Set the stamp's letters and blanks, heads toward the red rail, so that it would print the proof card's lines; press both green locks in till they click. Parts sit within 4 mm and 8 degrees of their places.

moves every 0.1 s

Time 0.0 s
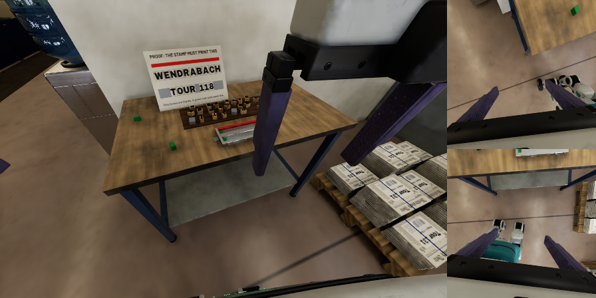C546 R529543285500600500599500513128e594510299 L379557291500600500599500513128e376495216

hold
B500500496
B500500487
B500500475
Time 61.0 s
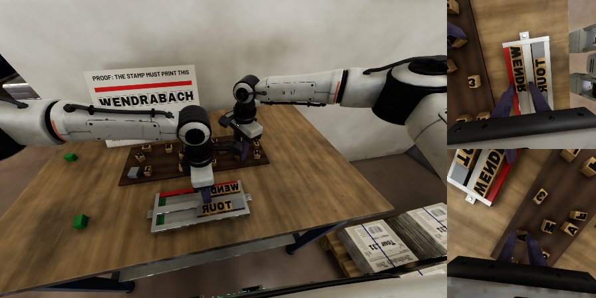C546 R515612350500600500444500583029e576527310 L486611309501600500519500402037e414531291

hold
R500498500500500500504 L500498500
R500489500 L500489500
R499480499500499500500 L499480500
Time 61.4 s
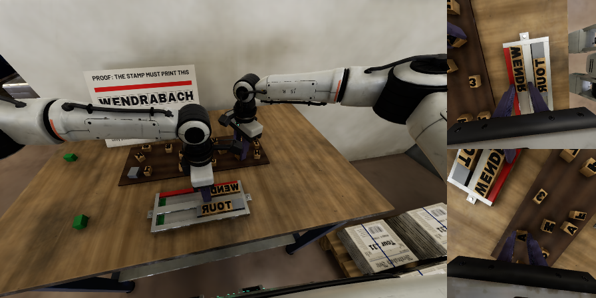C546 R516610350500600500444500583029e577526309 L486609309501600500519500402037e414530291

R497478497500493500500 L495479504
R495481493499484500500 L490482511
R489488487499471500500 L481487523
R482493481500460500500 L472492533e488495494
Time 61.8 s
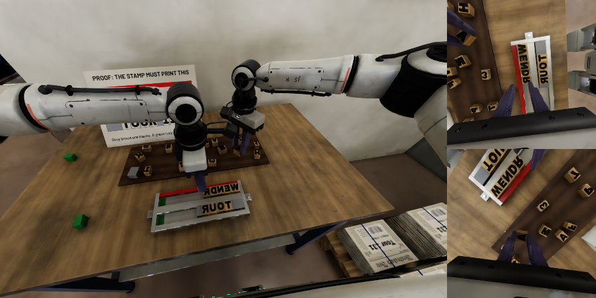C546 R513602347500600500425500566029e577523309 L482601315501600500519500402037e410527289

R479496476500456500500e491495501 L465494540500501500500
R478496474500455500500 L462494543
R478497474500454500500 L462497544
R478498474500454500500 L462500545501500501500
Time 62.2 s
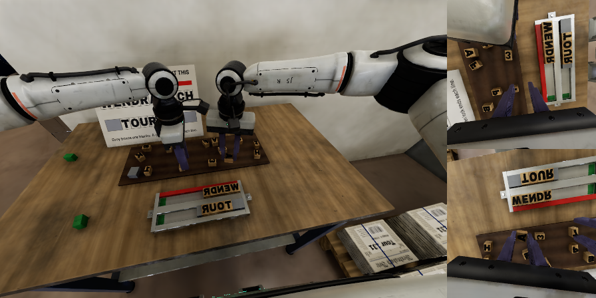C546 R503600336500600500400500502029e573521309 L465599333502600499518499402037e406527287

R478499474500454500500 L462503545
R477500474499454500500 L463505544
R477502474499454500500 L465510542501500501500e512505506
R477502474500455501500 L468515538
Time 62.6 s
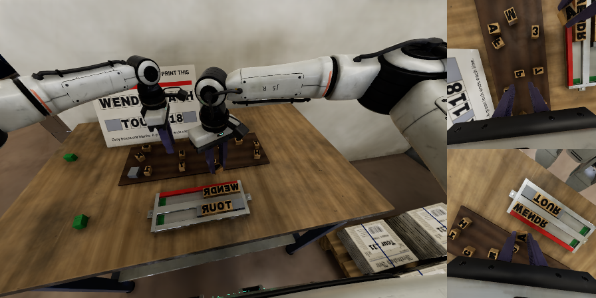C546 R493600324500600500423500436029e566523310 L449601352501600499518499402037e409530289

R478504474500455501500 L478513527
R478506474500454500500 L488509516
R479507475500454500500 L495505507
R481507478500457500500
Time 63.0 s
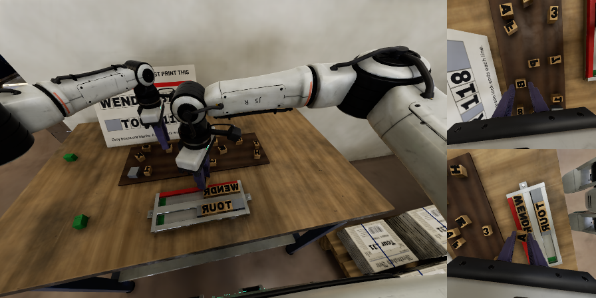C546 R484602313500600500483500401029e558525311 L442606360501600500518500402037e413533291

R487506485500467500500
R493504492500479500500
R497501496499490501500
hold
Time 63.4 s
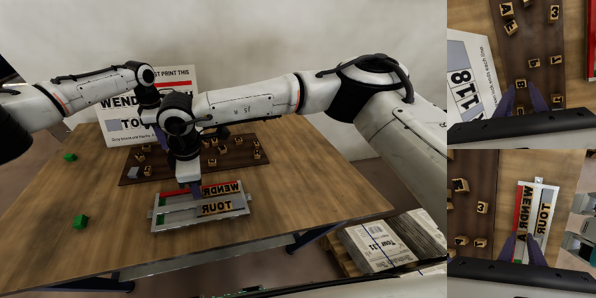C546 R480604308500600500519500402029e554527311 L442606360500600500518500402037e413533291

R500500500500500500500
hold
R500501500 L500500501
R501506500500500499500 L501502501
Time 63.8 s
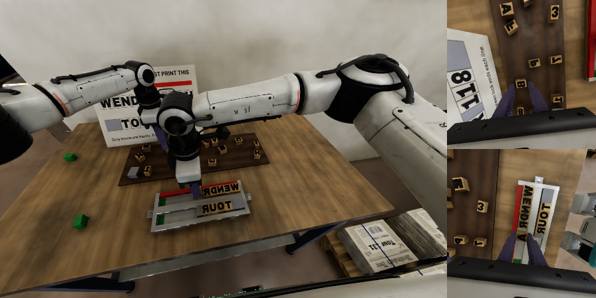C546 R480604308500600500519500402029e554527311 L442606360500600500518500402037e413533291

R502512500499500498500 L501505501
R501513500 L500506501
R500511501e499502500 L500507500
R501508501 L501508499
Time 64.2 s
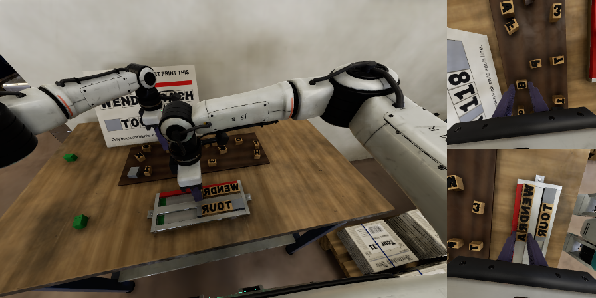C546 R480609308502600499519499402029e553529311 L442608361500600500518500402037e413535291

R502506500 L500510500
R502504500 L500509500
R502502501500500500515 L500506500500500500485
R502502501500500500508
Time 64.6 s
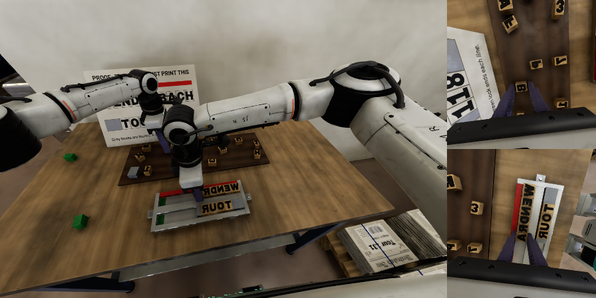C546 R481611308501600499519499402029e554529311 L442611361500600500518500402037e414537291

hold
hold
R501499500 L500498500
R500490499 L500489500
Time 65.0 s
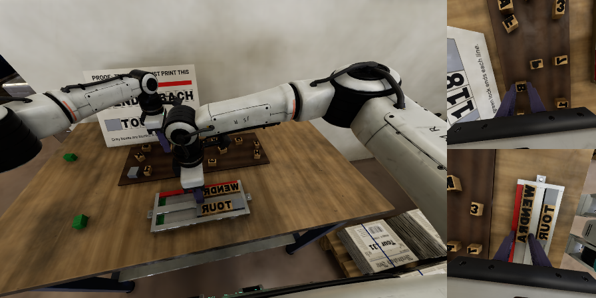C546 R481611308501600499519499402037e554530311 L442611361500600500518500402029e414536291

R500481500500502500500 L500480499500500500504
R503479503500508500500 L500477496
R508482507500516499500 L499481491
R515488516500529499500 L499488482e482487492
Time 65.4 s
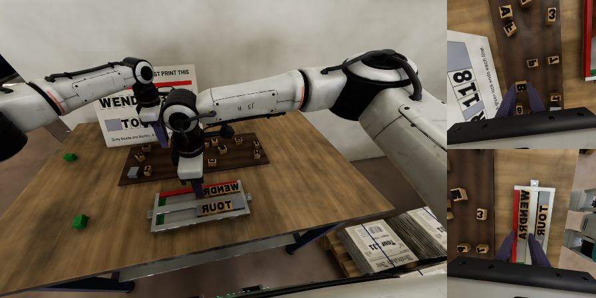C546 R483603310501600499506499400037e556525311 L442602359500600501518501402029e411532290

R522493524501541500500 L500493473e475491488
R528495529501546500500 L503495467e473493485
R530495531501547500500 L505496465
R530496532501547500500 L508496465
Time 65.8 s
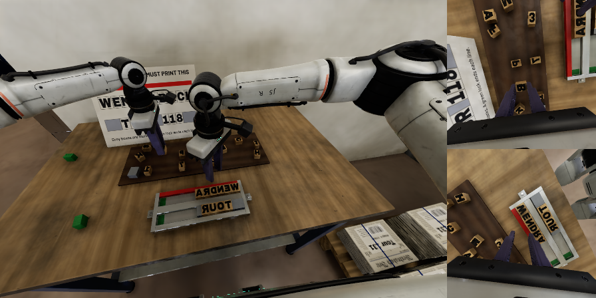C546 R494600322501600500442500418037e567523310 L443600345500600501518501402029e399528283

R530497532500547500500 L512497465
R530498532500547500500 L516499466
R530498532501547499500 L519500467
R530499532501547499500e514495496 L523501467
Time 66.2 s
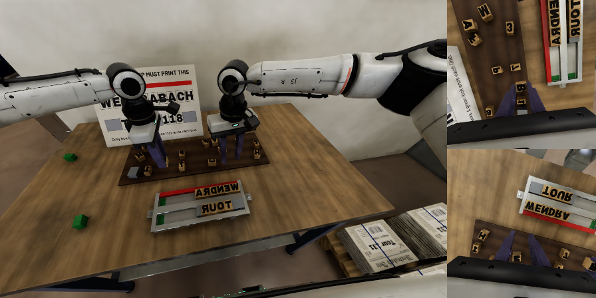C546 R507599336501600499402500478037e576522309 L450599330500600501518501402029e394528279

R530501532501548500500 L526502467
R530502532501548500500 L530504468e506496504
R530503532501547500500 L532506468
R529505532501546500500 L533507470499499500500
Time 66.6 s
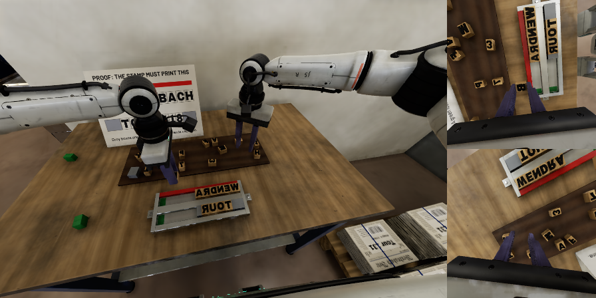C546 R521600351500600500413500549037e581522308 L462601316500600501518501402029e396526281

R530507532500547500500 L532509474
R528510530500547500500 L524507482
R525512526501544500500 L515504489
R517510518501533499500 L507502495
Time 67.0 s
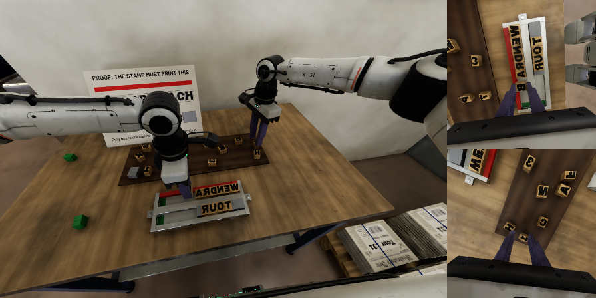C546 R533604364499600500466500594037e582525308 L473604307499600500519500402029e402527285

R510506511501521499500
R504503505501511500500
hold
R500500500
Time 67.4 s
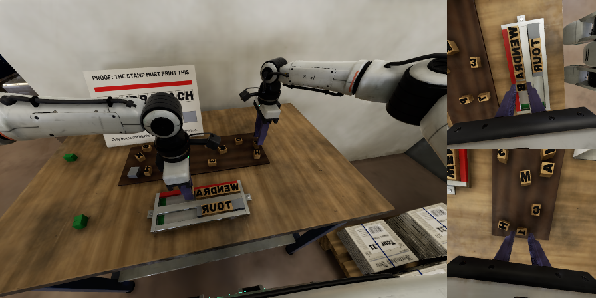C546 R536606367500600500487500599037e582526308 L474604307500600500519500402029e402528285

hold
hold
R499502500500499500500 L500505500501500499500
R499505500500498500500 L500511501
R499506500 L500513500
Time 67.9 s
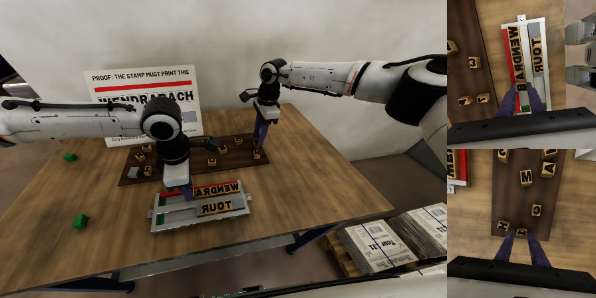C546 R535606367500600500485499599037e582527308 L474606307501600501519501402029e402529285

R500506500499499499500 L500512500
R501508500 L501509500
R500510500500499500500 L502506500500500499500
R500508500 L502503501
